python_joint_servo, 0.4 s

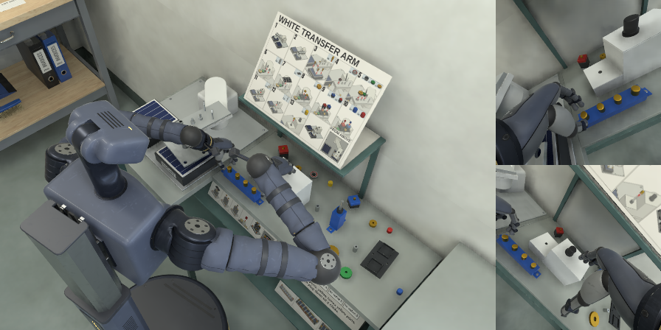R joints 60 61 -55 134 52 -91 63, 460 -220 950, 0 0 -100, 100 0 0, 96, tips 15 -12 123, 21 106 124, 4 106 125, -13 107 122, -28 104 102. L joints 63 31 -82 107 37 -65 71, 523 10 816, -4 -19 -98, -97 24 0, 26, tips 15 -26 125, 24 -67 125, 6 -68 125, -10 -40 66, -21 -39 60. Torso joints 638. Base. Camera -285 -642 2101, 51 36 -78, 55 -83 -2
right.servo_j([1.049, 1.060, -0.951, 2.344, 0.904, -1.582, 1.107])
right.gripper.move(0.096)
right.move_thumb(0.015, -0.012, 0.123)
right.move_index(0.021, 0.106, 0.124)
right.move_middle(0.004, 0.106, 0.125)
right.move_ring(-0.013, 0.107, 0.122)
right.move_little(-0.028, 0.104, 0.102)
left.servo_j([1.102, 0.549, -1.433, 1.874, 0.641, -1.128, 1.239])
left.gripper.move(0.026)
left.move_thumb(0.015, -0.026, 0.125)
left.move_index(0.024, -0.067, 0.125)
left.move_middle(0.006, -0.068, 0.125)
left.move_ring(-0.010, -0.040, 0.066)
left.move_little(-0.021, -0.039, 0.060)
torso.move(0.638)
base.move(0.000, 0.000, 0.000)

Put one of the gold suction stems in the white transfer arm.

left.servo_j([1.058, 0.534, -1.446, 1.821, 0.594, -1.078, 1.233])
left.gripper.move(0.020)
left.move_thumb(0.015, -0.031, 0.125)
left.move_index(0.024, -0.063, 0.125)
left.move_middle(0.006, -0.064, 0.125)
left.move_little(-0.021, -0.039, 0.059)
